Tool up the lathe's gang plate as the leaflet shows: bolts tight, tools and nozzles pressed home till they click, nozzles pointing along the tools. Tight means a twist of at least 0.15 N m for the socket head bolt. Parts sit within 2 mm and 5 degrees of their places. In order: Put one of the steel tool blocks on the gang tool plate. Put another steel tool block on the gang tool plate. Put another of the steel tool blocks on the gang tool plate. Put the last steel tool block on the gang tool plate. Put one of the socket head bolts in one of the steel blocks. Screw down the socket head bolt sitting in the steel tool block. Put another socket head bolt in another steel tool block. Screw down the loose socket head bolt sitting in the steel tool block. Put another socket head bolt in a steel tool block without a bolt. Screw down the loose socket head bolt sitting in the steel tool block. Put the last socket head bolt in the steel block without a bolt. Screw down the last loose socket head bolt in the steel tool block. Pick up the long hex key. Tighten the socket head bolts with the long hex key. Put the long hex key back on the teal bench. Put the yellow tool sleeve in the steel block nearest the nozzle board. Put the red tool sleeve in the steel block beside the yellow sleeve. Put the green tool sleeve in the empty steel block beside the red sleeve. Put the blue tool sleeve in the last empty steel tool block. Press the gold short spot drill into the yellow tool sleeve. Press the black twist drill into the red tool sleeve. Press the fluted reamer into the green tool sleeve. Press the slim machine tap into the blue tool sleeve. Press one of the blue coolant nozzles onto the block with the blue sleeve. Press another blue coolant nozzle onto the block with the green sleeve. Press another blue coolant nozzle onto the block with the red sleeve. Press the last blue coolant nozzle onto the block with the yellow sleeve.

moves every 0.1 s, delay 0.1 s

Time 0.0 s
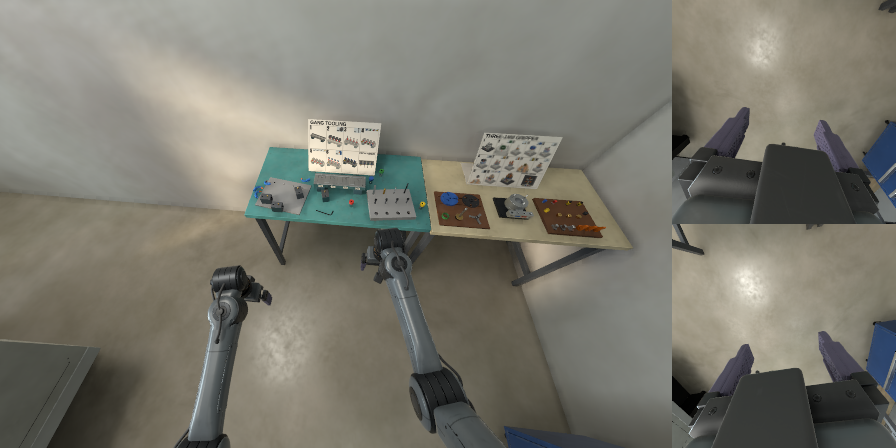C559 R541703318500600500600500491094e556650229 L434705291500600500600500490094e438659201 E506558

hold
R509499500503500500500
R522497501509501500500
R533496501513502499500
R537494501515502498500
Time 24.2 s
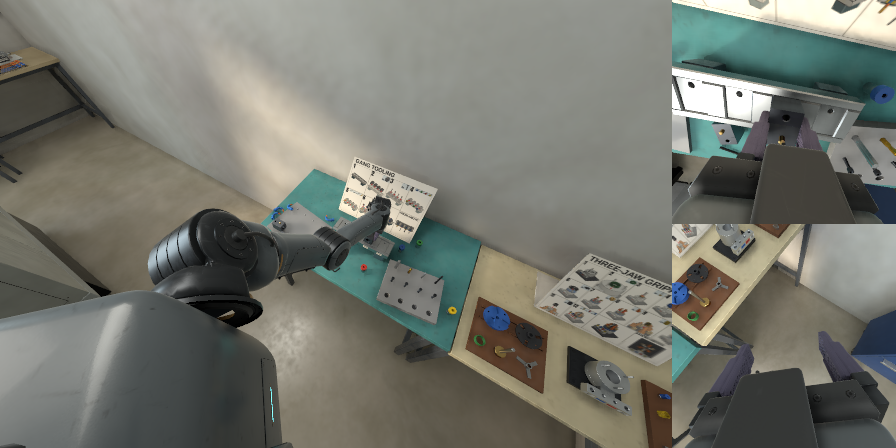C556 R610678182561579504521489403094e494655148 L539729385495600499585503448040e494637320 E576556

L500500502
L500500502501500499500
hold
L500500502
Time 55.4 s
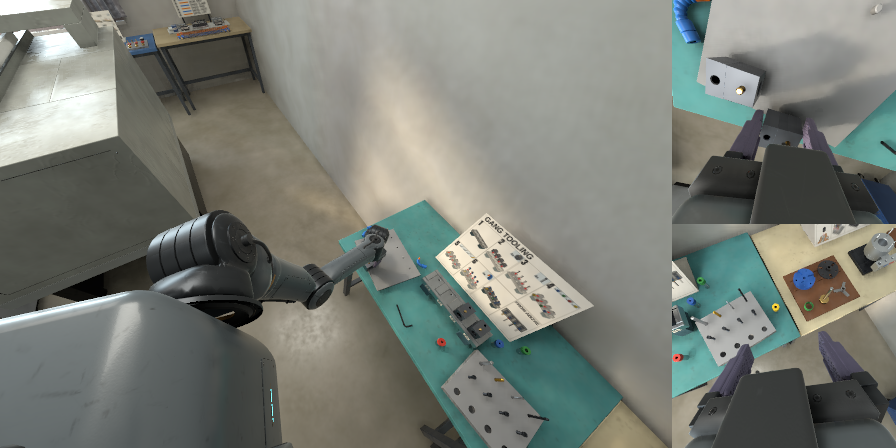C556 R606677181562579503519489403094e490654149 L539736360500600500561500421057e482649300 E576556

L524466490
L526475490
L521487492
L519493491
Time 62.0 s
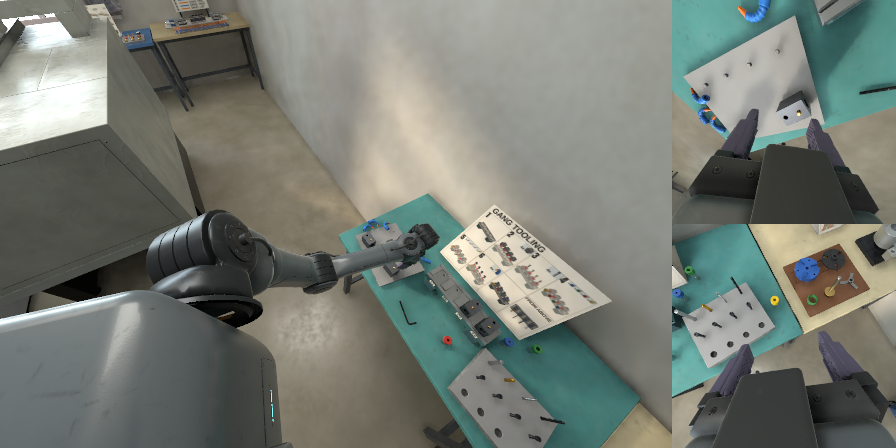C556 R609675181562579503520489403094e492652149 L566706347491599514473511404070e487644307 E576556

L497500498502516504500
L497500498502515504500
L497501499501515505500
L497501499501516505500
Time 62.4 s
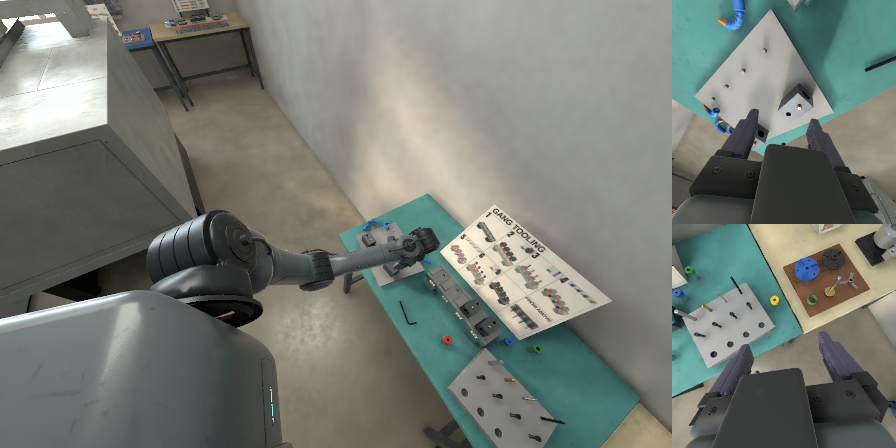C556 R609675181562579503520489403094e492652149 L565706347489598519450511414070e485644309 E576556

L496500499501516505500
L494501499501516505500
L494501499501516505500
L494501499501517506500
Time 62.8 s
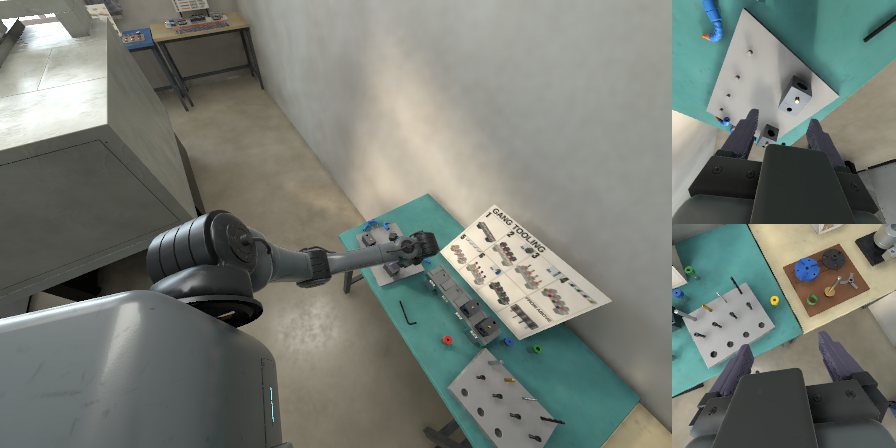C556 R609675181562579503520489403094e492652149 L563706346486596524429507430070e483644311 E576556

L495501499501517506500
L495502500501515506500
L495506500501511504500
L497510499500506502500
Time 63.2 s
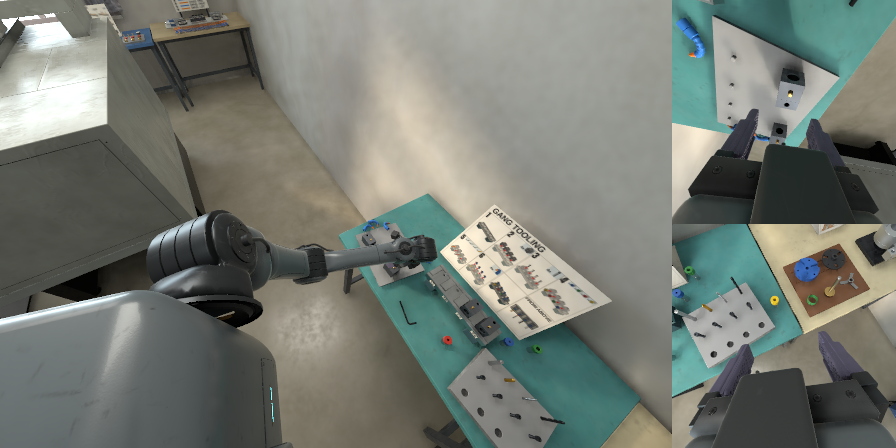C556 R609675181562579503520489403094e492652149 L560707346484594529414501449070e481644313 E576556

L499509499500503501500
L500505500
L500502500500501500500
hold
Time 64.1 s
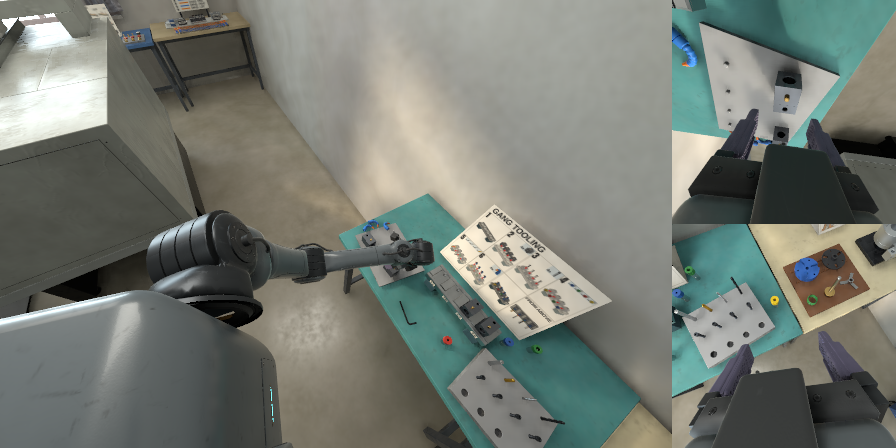C556 R609675181562579503520489403094e492652149 L560711346484594530412500453070e480644313 E576556

L500517500500496500500
L500516500500498500500
L500515500
L500515500
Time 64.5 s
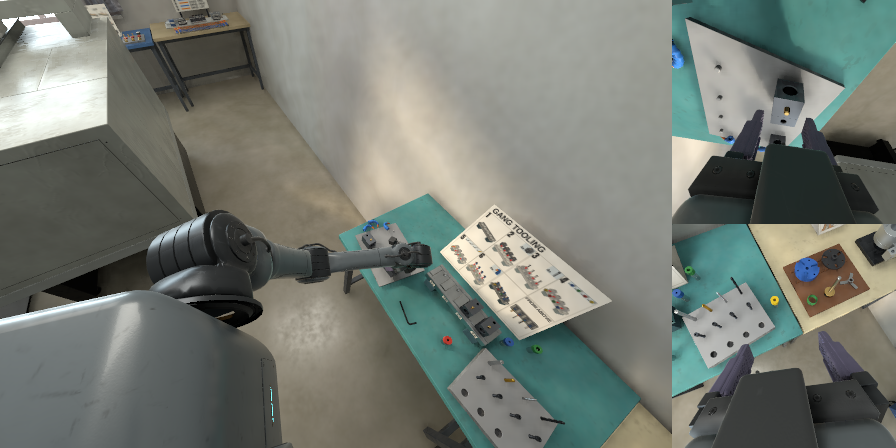C556 R609675181562579503520489403094e492652149 L560718346482594529415500448056e483643313 E576556

L500513500
L500510500
L500506500
L500503500
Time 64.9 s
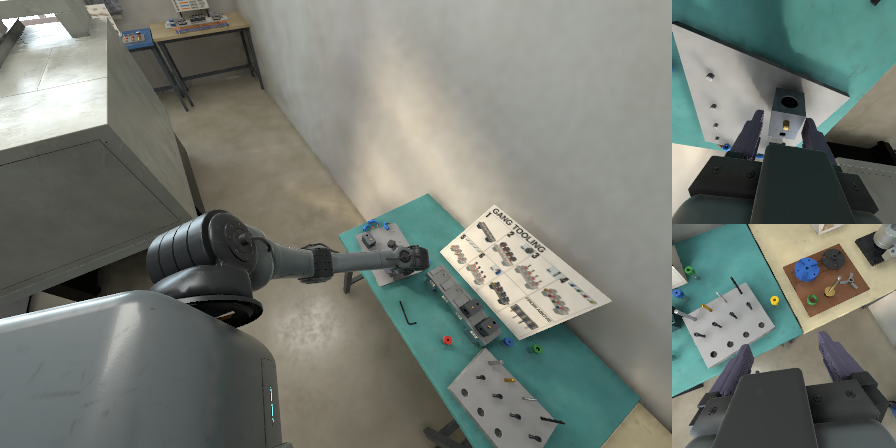C556 R609675181562579503520489403094e492652149 L560723346482594529415500448056e485642313 E576556

hold
L500501500
L500501500500500500460
L500500500500500500460
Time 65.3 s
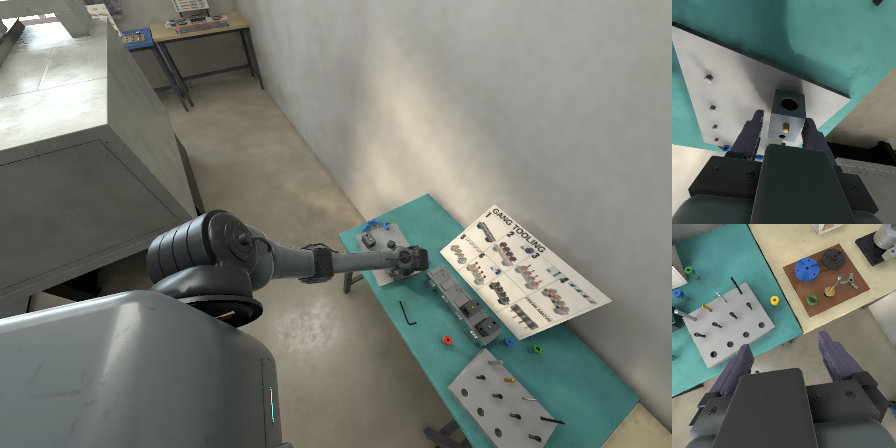C556 R609675181562579503520489403094e492652149 L560724346483594529415500448056e486642313 E576556

L500499500500500500460
hold
hold
L500500500500500500460
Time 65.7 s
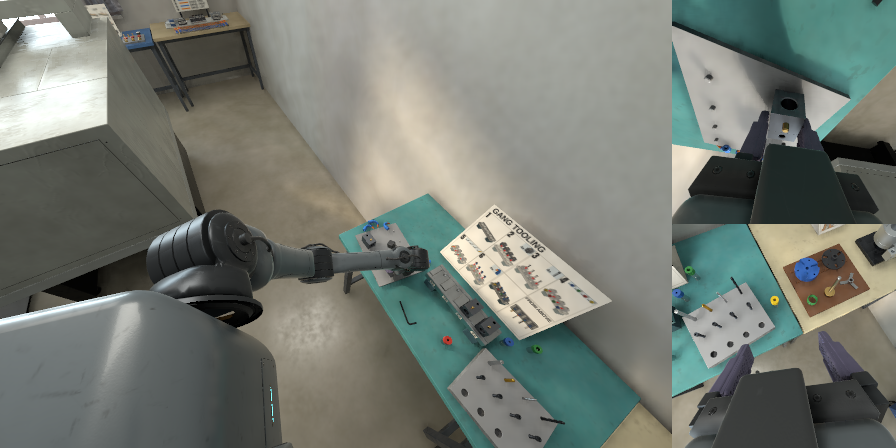C556 R609675181562579503520489403094e492652149 L560724346482594529415500448040e486642313 E576556

L500500500500500500490
L500500500500500500490
L500500500500500500490
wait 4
L502488499500502500500
L507476498499506500500
L520474497497517499500
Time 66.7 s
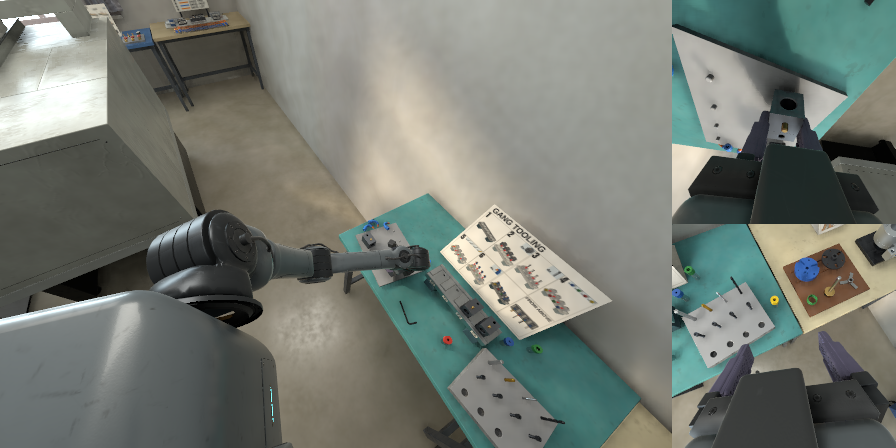C556 R609675181562579503520489403094e492652149 L560721346483594529413500450040e485643313 E576556

L531477494495528499500
L536480491495532500500
L535483491496532499500
L533484492497531499500e513494501
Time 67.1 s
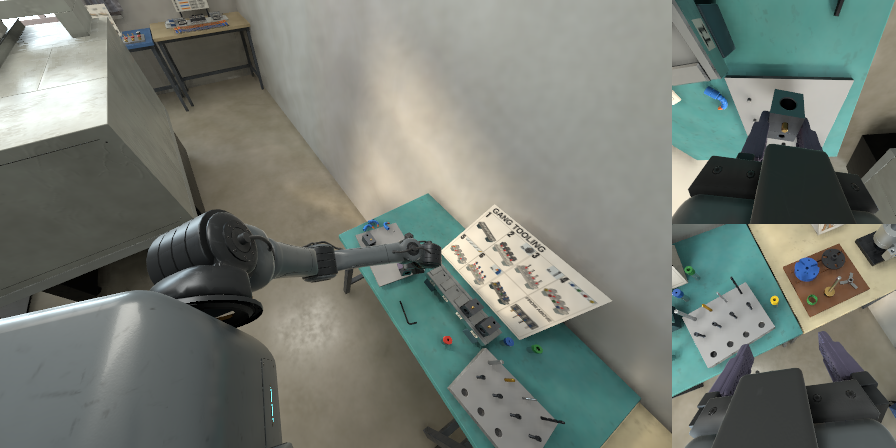C556 R609674181562579503520489403094e492652149 L573712342496596527401498490040e488641313 E576556

L530485493499529499500e513493501
L526487494499524498500
L522489495500521498500
L525488494501524498500
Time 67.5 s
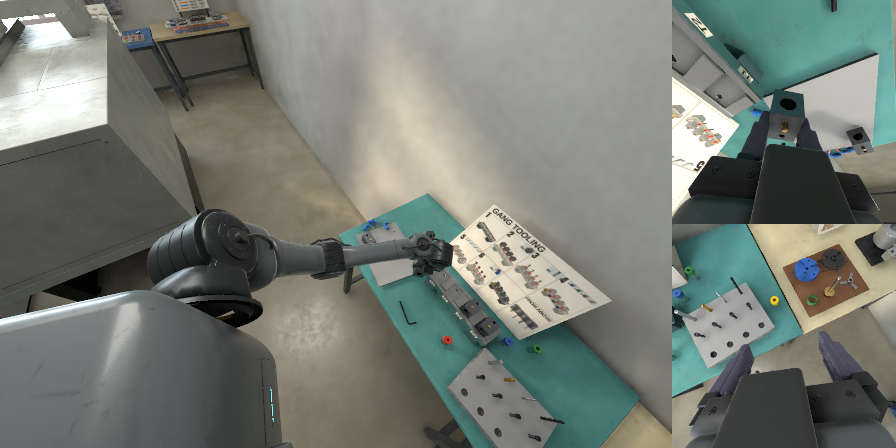C556 R609675181562579503520489403094e492652149 L585707339508597524405500531040e494638314 E576556

L531485492502529498500
L535482491503532498500
L534484491503532497500
L531492492503529497500
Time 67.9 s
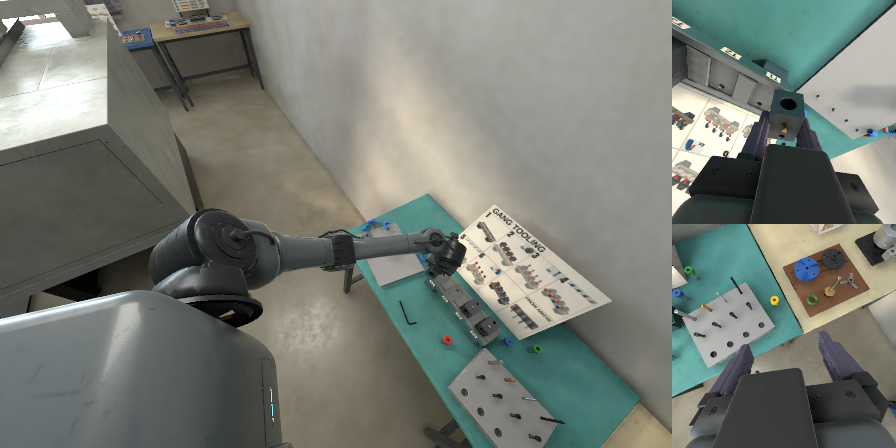C556 R609675181562579503520489403094e492652149 L599701335521595521429501570040e500632317 E576556

L526501493503524498500
L515508496502514498500
L505512499
L499510501
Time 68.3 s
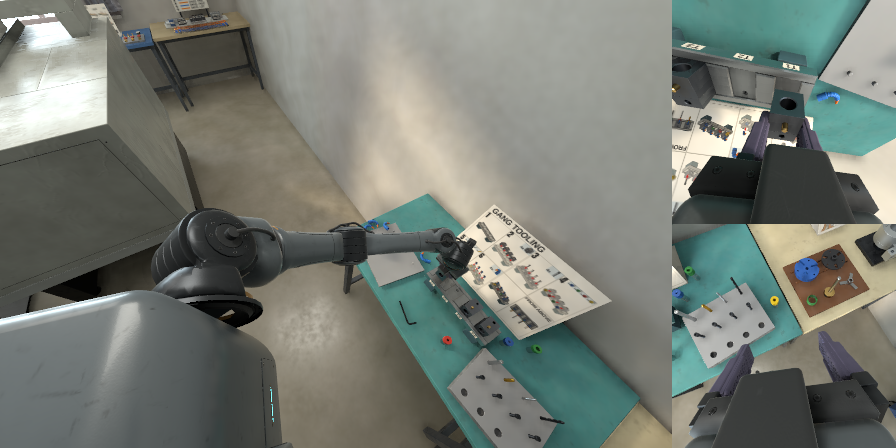C556 R609675181562579503520489403094e492652149 L608703333530594516453500588040e508626319 E576556

L500504500
hold
hold
hold
hold
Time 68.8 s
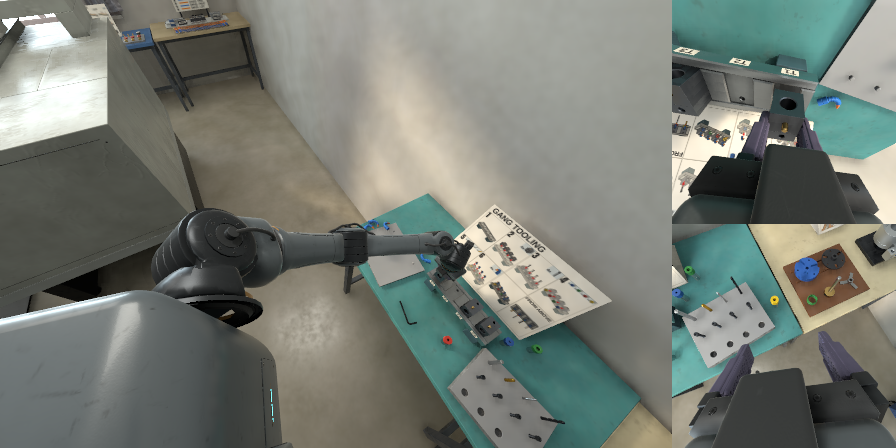C556 R609675181562579503520489403094e492652149 L608706333530594516452500588040e508626318 E576556

hold
hold
hold
L501498501
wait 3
L503499500501500502500
L504501500502500505500
L504502499502500505500
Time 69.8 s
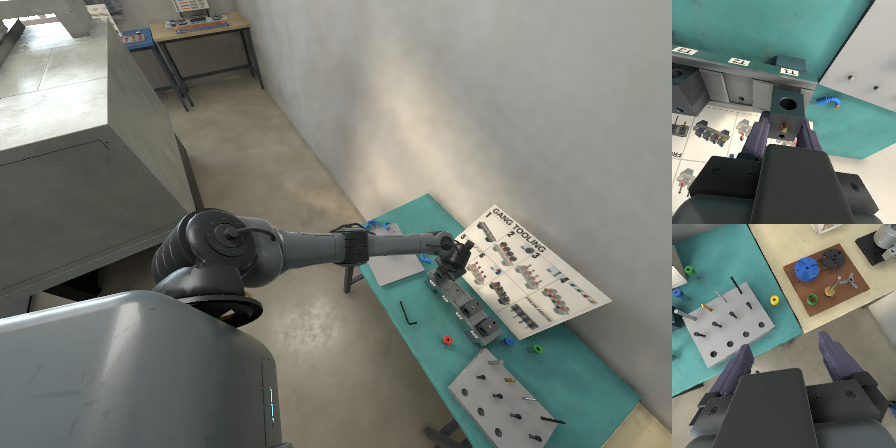C556 R609675181561579503520489403094e492652149 L608706333529594517452499588040e510625317 E576556

L501502500501500504500
L499503500
L500502501
L501501500
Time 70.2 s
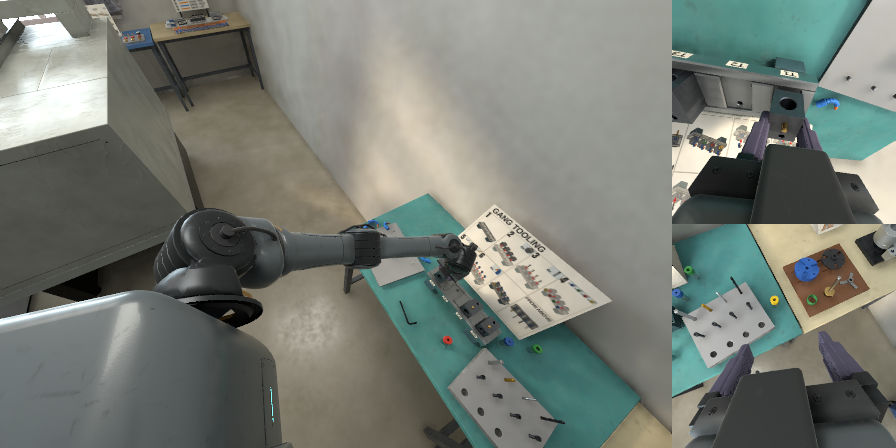C556 R609675181562579503520489403094e492652149 L608708333523596518452495588040e515621314 E576556

L502500500
L502500500
L503500500
L503499499
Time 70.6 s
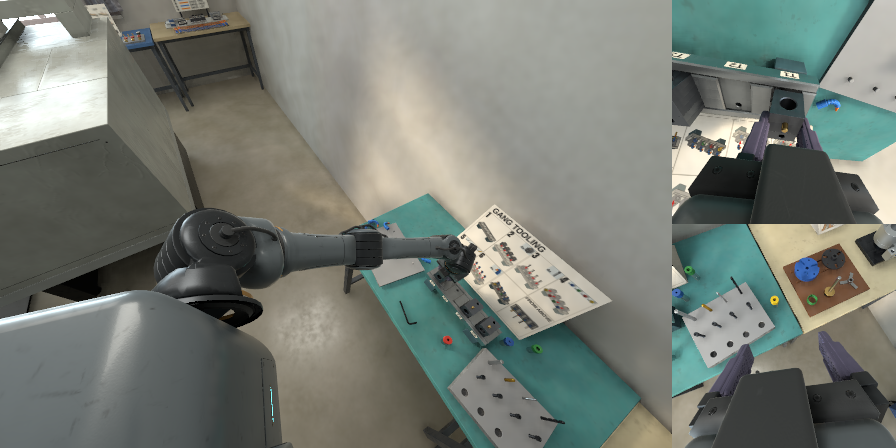C556 R609675181562579503520489403094e492652149 L609709333523596518452495588040e516620313 E576556

L503499500
L503498501500500498500
L502499501499500496500
L501499501499500495500
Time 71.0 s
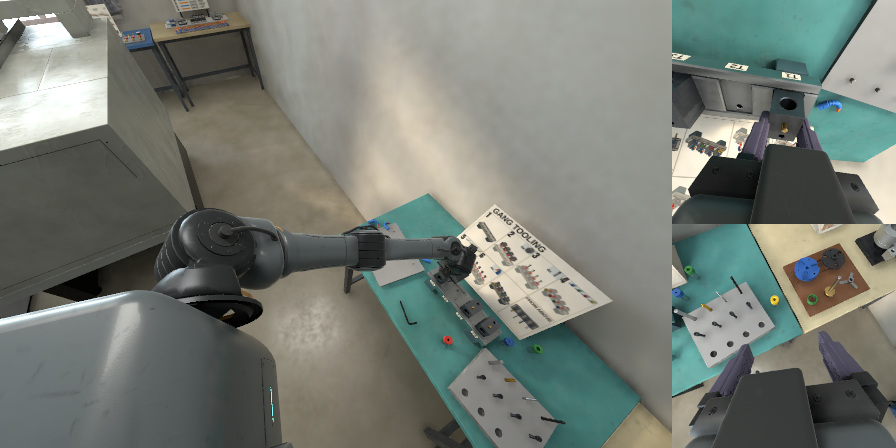C556 R609675181562579503520489403094e492652149 L609710332523596518452495588040e517620312 E576556

L501500501499500495500
L501501501500500496500
L501501501
L501501501500500499500
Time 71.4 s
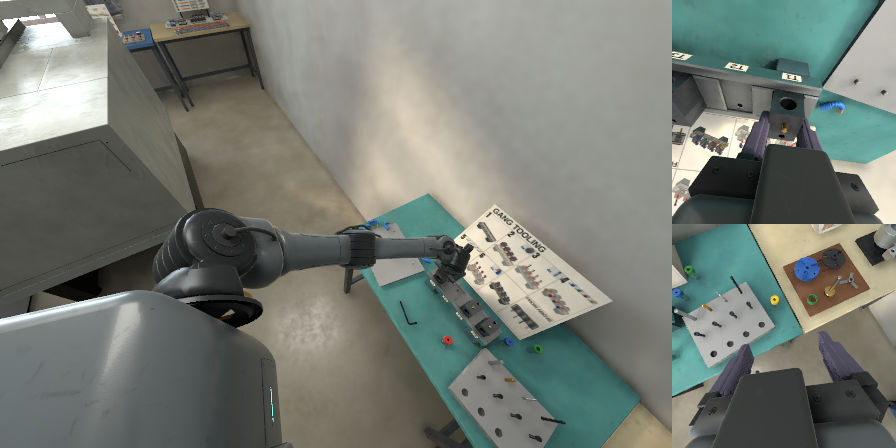C556 R609675181561579503520489403094e492652149 L609711332529594516453499588040e512623315 E576556

hold
hold
L501498500
hold
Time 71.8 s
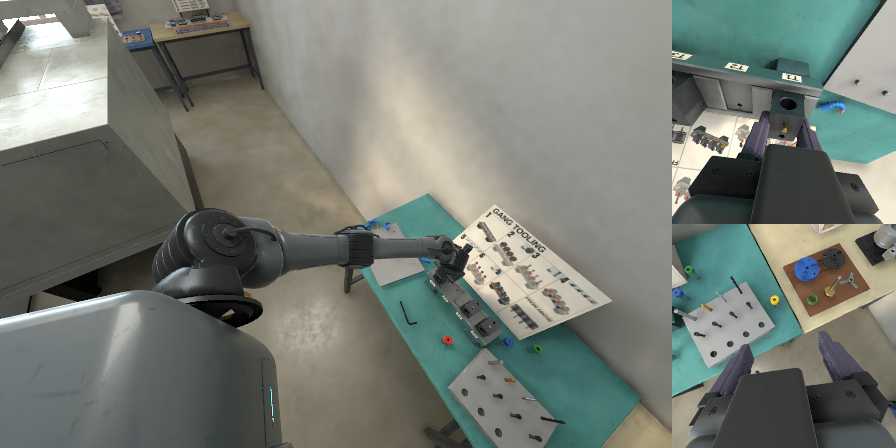C556 R609675181562579503520489403094e492652149 L609711332530594516453500588040e512624315 E576556

hold
hold
hold
L500498500
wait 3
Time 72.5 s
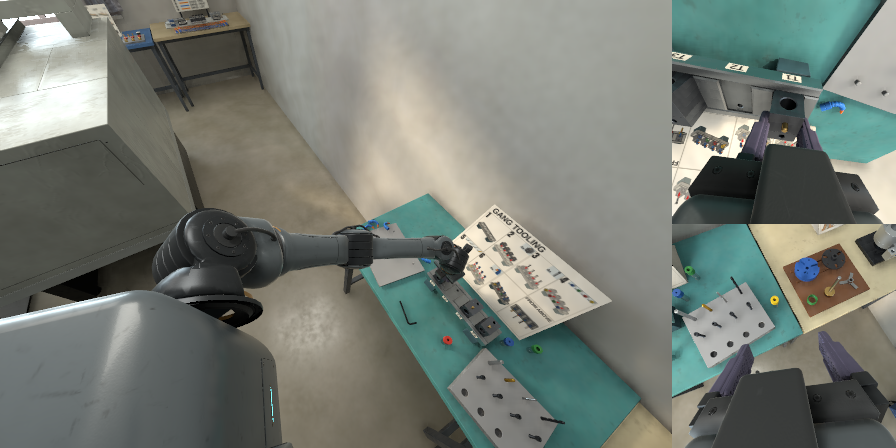C556 R609675181562579503520489403094e492652149 L609711332530594516453500588040e511624316 E576556

L501500501500500500514
L501500501500500500512
hold
hold
L500500500
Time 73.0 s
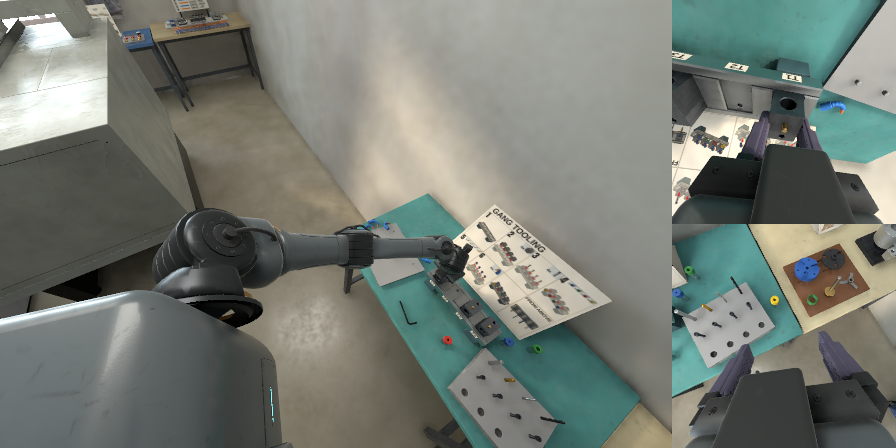C556 R609675181562579503520489403094e492652149 L609711332530594516452500588044e511624315 E576556

hold
L499499500
L500489501
L499478501500499500518
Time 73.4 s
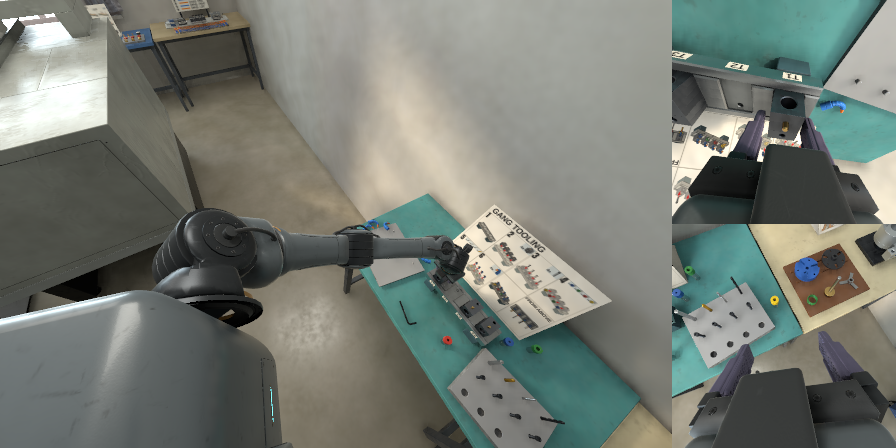C556 R609675181562579503520489403094e492652149 L609710332530594516453500588052e511624316 E576556

L492473504500494500500
L482476507501489501500
L475487510501485502500
L472498510501483502500
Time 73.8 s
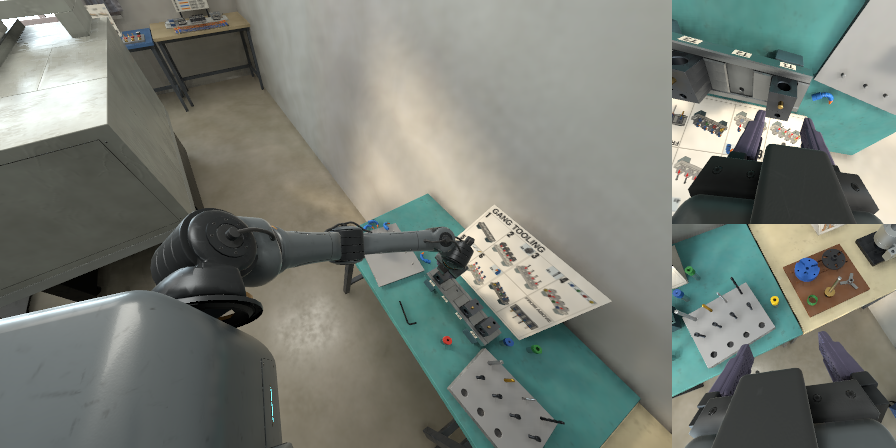C556 R609675181562579503520489403094e492652149 L605700334528594520445499583052e505627320 E576556

L471503510502482502500
L470504511502481502500
L471504510501482501500
L471504510501482501500
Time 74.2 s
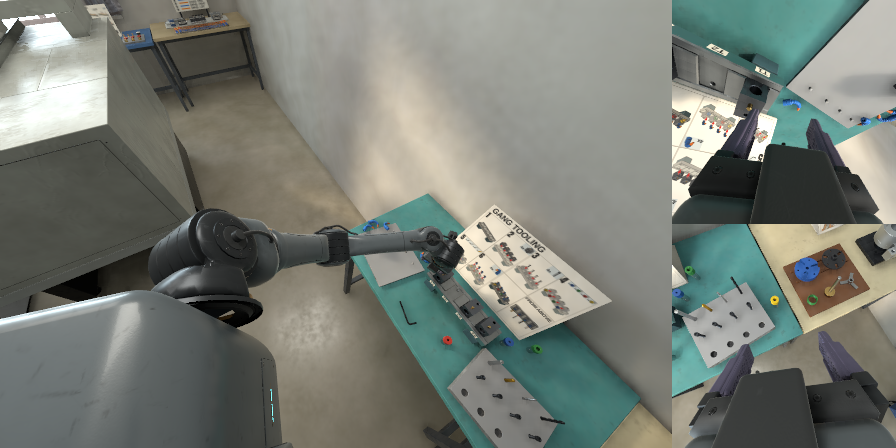C556 R609675181562579503520489403094e492652149 L592700339519594528424496565070e496633321 E576556

L470504511502482502500
L471503511503482502500
L471503511503482501500
L470503510503482500500
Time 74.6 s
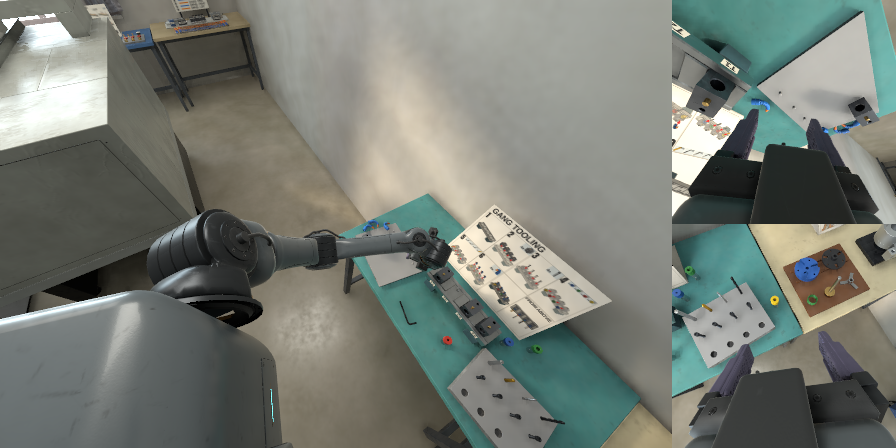C556 R609675181562579503520489403094e492652149 L579701344509593535409493542070e488638320 E576556

L470503510504482500500
L471503510505482500500
L471503510505483499500
L470503511505483499500
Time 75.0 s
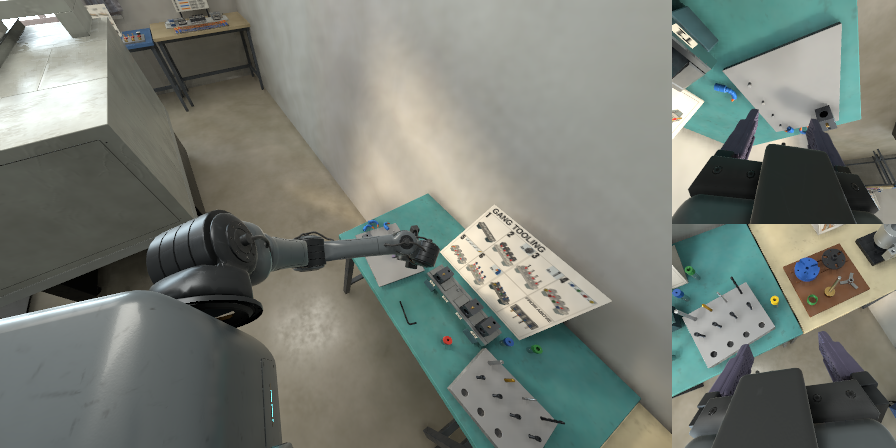C556 R609675181562579503520489403094e492652149 L566702348498591541401492514070e479641321 E576556

L470503511506483499500
L472503510506483499500
L471503510506483499500
L471503509506483499500
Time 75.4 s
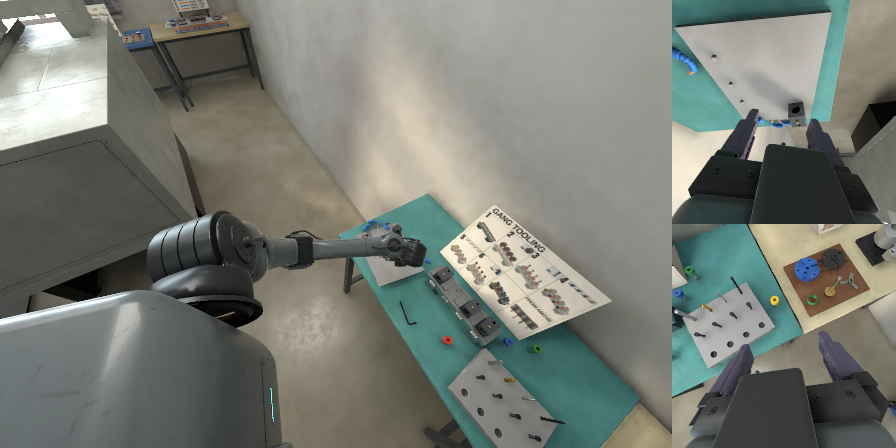C556 R609675181562579503520489403094e492652149 L553704353489587547401494487070e471642323 E576556

L471502510507483499500
L472503509506484499500
L479507507504488499500
L489511504503493500500
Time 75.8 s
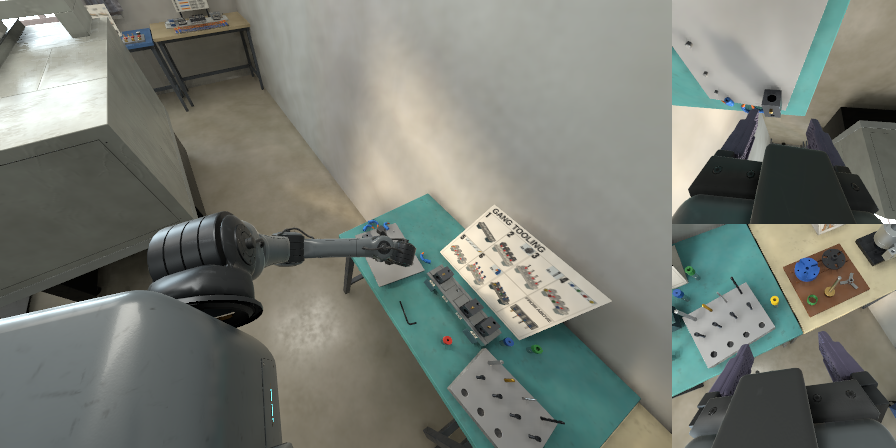C556 R609675181562579503520489403094e492652149 L540705357477583551407498462070e464642325 E576556

L495509501501497500500
L498504500500499500500
L498502500500499500500
hold
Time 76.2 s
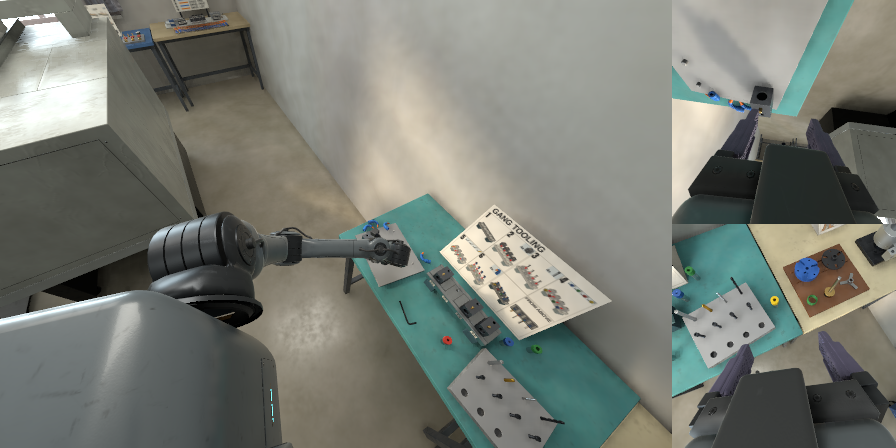C556 R609675181562579503520489403094e492652149 L537708358474582551410499456070e463642326 E576556

hold
hold
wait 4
L500499509
L501498519500499500500
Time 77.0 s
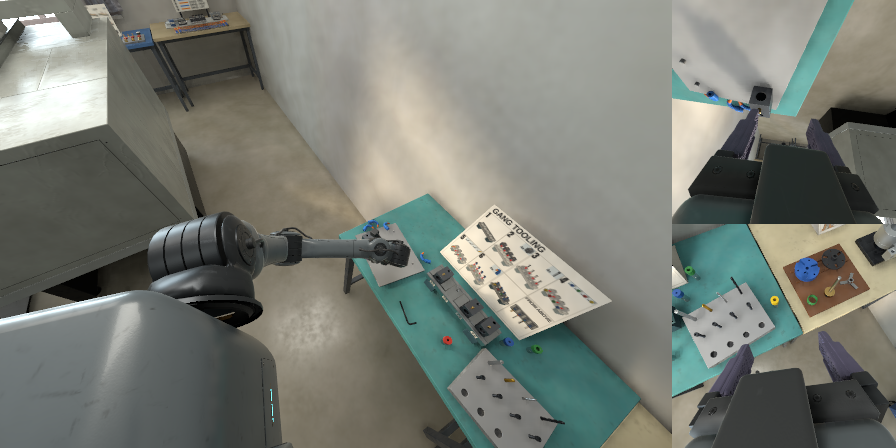C556 R609675181562579503520489403094e492652149 L537709359474582551411499455070e463642325 E576556

L502495529501498500500
L503494535501498500500
L503494538500498499500
L502496535500498499500
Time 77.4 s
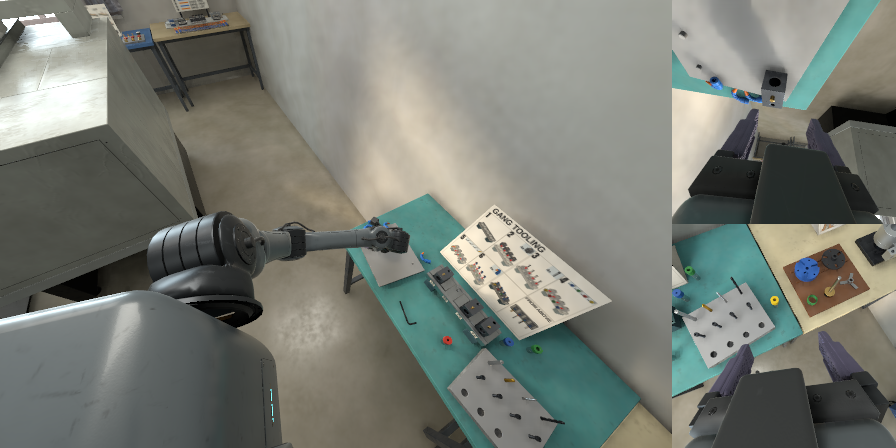C556 R609675181562579503520489403094e492652149 L537707372473582551412500453070e466639328 E576556

L501503523
L501508510500499500500
L500508502
hold
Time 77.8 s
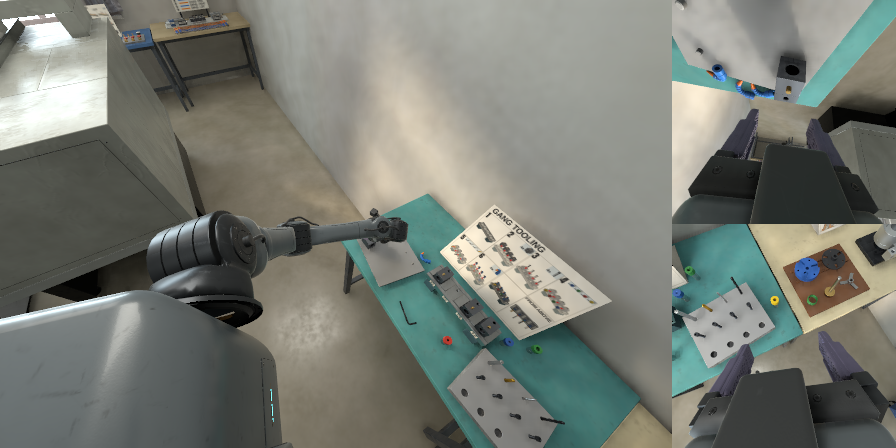C556 R609675181562579503520489403094e492652149 L538708381472582550413500451070e470637331 E576556

L500501500
hold
hold
hold
L500507500500500500486
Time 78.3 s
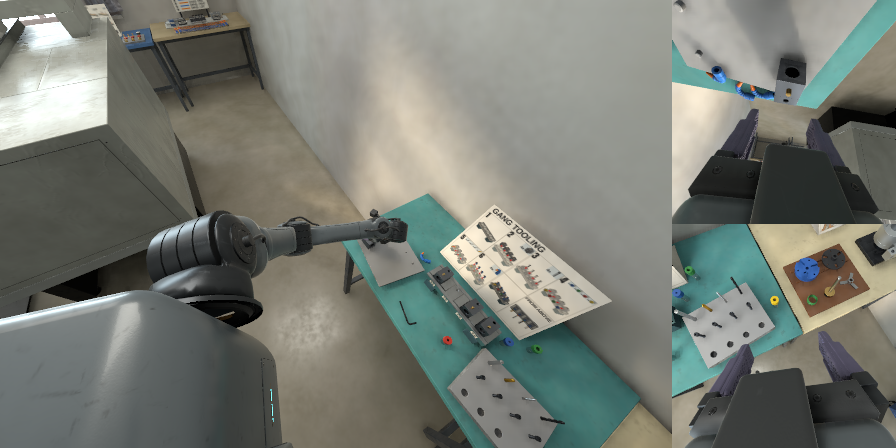C556 R609675181562579503520489403094e492652149 L538709381472582550413500451070e470637331 E576556

L500515500
L501517500
L501516500
L501515500
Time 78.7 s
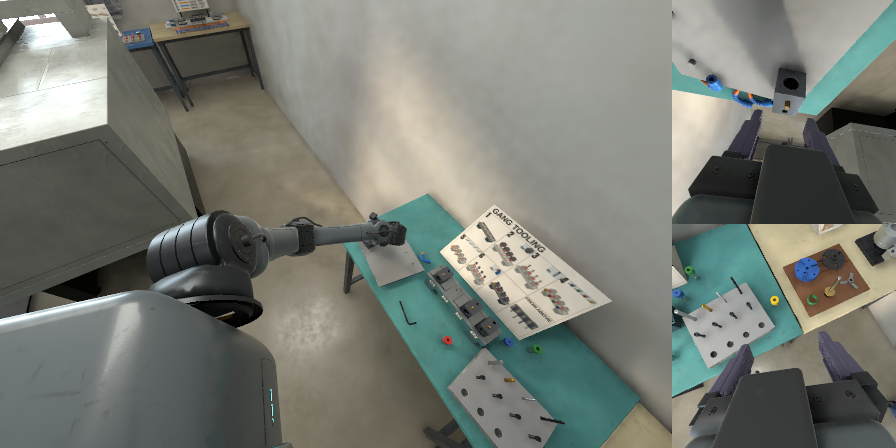C556 R609675181562579503520489403094e492652149 L538715381472582550413500451056e473637331 E576556

L500515499
L500513499
L500510500e504502496
L500507500
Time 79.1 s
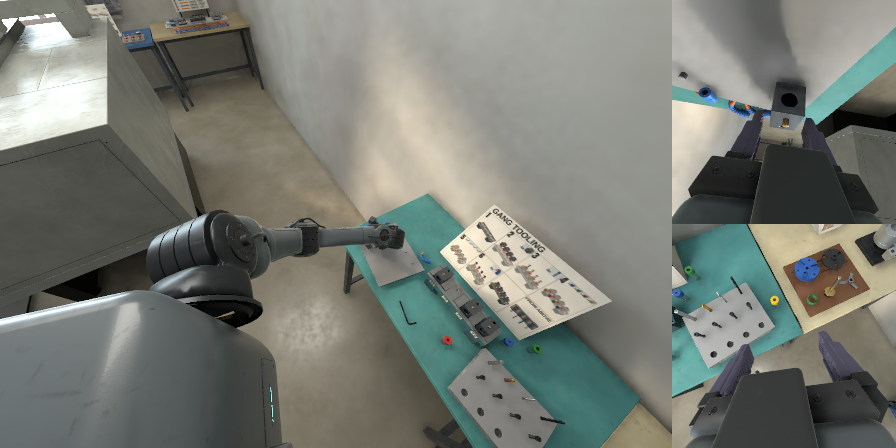C556 R609675181562579503520489403094e492652149 L538721381472582550413500451056e476636330 E576556

hold
hold
L500500501501500500460
L500501500500500500460
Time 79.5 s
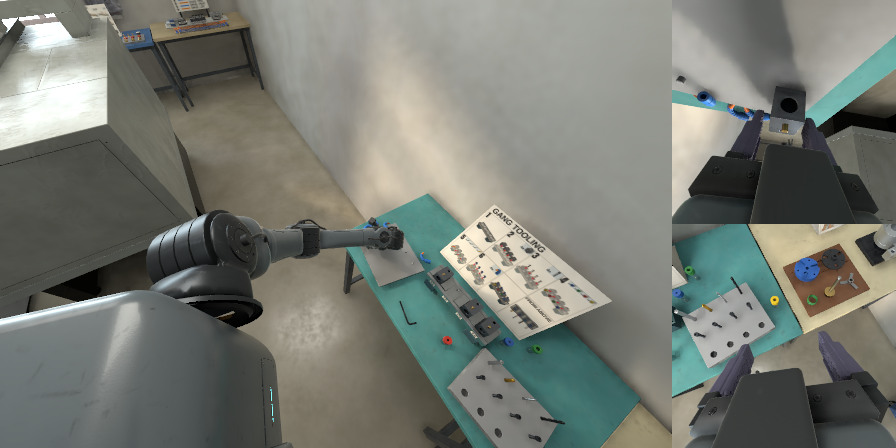C556 R609675181562579503520489403094e492652149 L538722381472582550413500451056e476637329 E576556

L500500500500500500460
L500499500500500500460
L500500500500500500490
L500500500500500500490
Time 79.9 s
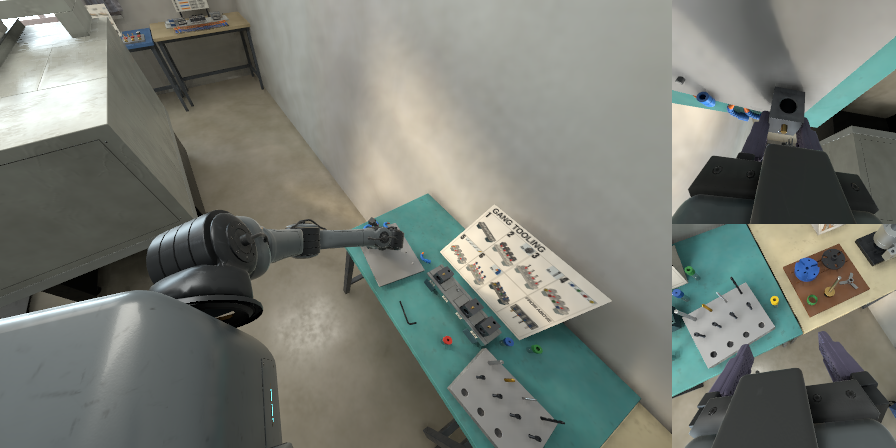C556 R609675181562579503520489403094e492652149 L538722381472582550413500451040e476637329 E576556

L500500500500500500490
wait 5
L500487500
L500474500
L501459503
L502449502
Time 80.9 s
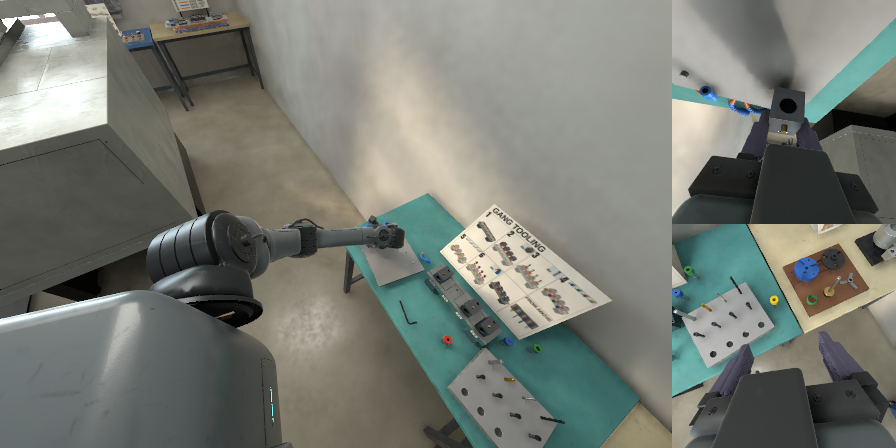C556 R609675181562579503520489403094e492652149 L538717380472582550413500451040e473637330 E576556

L502446501
L504449499500501500500
L516460490499508500500
L530474479497516499500
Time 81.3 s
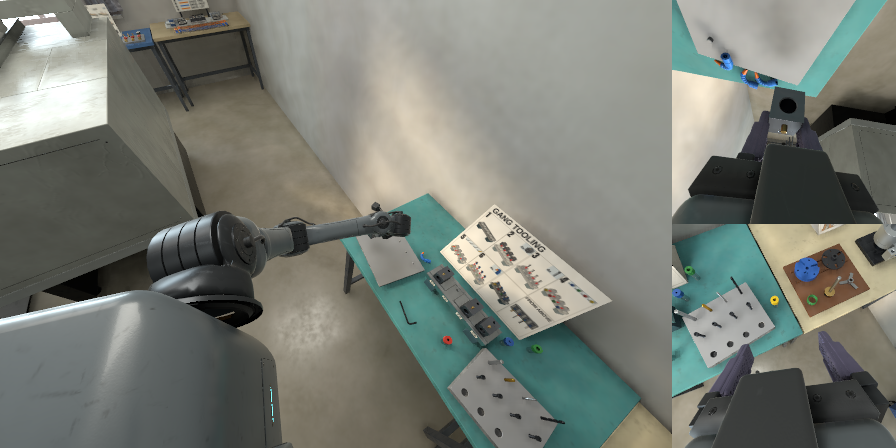C556 R609675181562579503520489403094e492652149 L539696380473582550412500452040e467638331 E576556

L538487471495521499500
L541494468494523500500
R500500501 L543497468495523500500
L543498468496524499500
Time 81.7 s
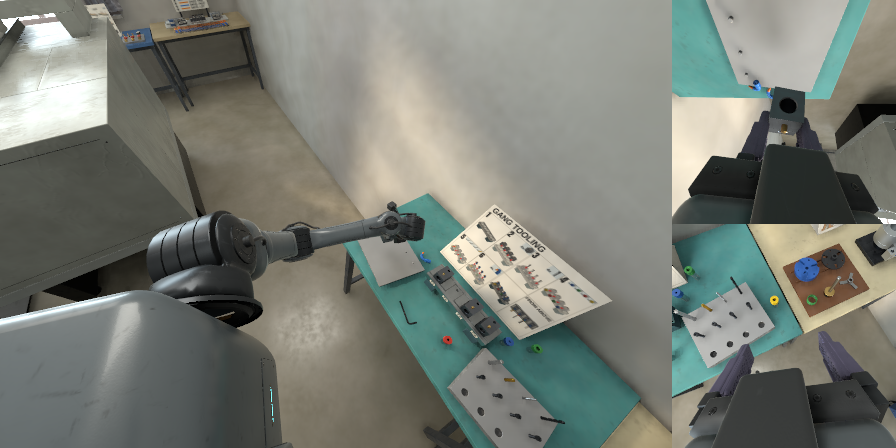C556 R609675181562579503520489403094e492652149 L553690368488586550402498480040e472639327 E576556

L542499467496524499500
L541498467497524499500
L543497467499524498500
L542497467500524498500
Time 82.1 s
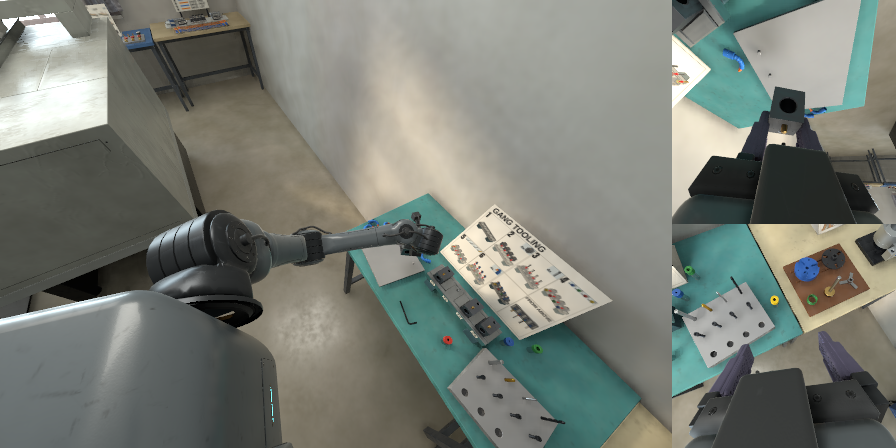C556 R609675181562579503520489403094e492651149 L572690353507589545401499516040e480639324 E576556

L541498467500524498500
L542498467501524497500e518492500
L542497467502524497500
L542497467503524497500
